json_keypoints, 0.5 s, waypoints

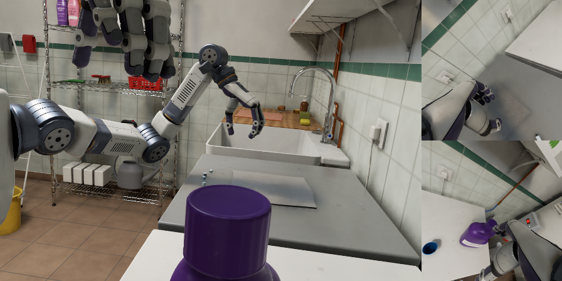R 538 72 1219, 0 0 -100, 100 0 0, 96, tips 15 -12 123, 21 106 124, 4 106 125, -13 107 122, -28 104 102. L 298 655 1031, 0 0 -100, -95 -30 0, 44, tips 15 -18 125, 21 -76 125, 4 -76 125, -12 -77 122, -27 -78 109. Base. Camera 803 -118 1228, -60 76 -24, 77 63 7
{"right": {"points": [537.7, 71.8, 1339.4, 479.7, 71.9, 1219.5, 595.7, 71.9, 1219.4], "thumb": [15.0, -12.0, 123.1], "index": [21.1, 105.6, 124.2], "middle": [4.0, 106.2, 125.3], "ring": [-12.5, 106.7, 121.6], "little": [-28.1, 104.4, 102.2]}, "left": {"points": [298.7, 654.9, 1150.6, 268.2, 645.0, 1030.6, 328.7, 664.3, 1030.5], "thumb": [15.2, -17.7, 124.5], "index": [21.0, -75.9, 125.4], "middle": [4.1, -76.5, 125.4], "ring": [-12.4, -76.8, 121.7], "little": [-27.2, -78.5, 108.7]}, "base": [0.0, 0.0, 0.000]}

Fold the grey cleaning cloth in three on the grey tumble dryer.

{"right": {"points": [537.6, 71.9, 1339.8, 479.5, 72.0, 1219.8, 595.5, 72.0, 1219.7]}, "left": {"points": [263.6, 707.9, 1017.7, 238.0, 692.0, 897.3, 292.0, 725.1, 898.1], "thumb": [15.2, -17.6, 124.5], "middle": [4.1, -76.6, 125.4], "ring": [-12.5, -77.2, 121.7]}, "base": [0.0, -0.1, 0.000]}
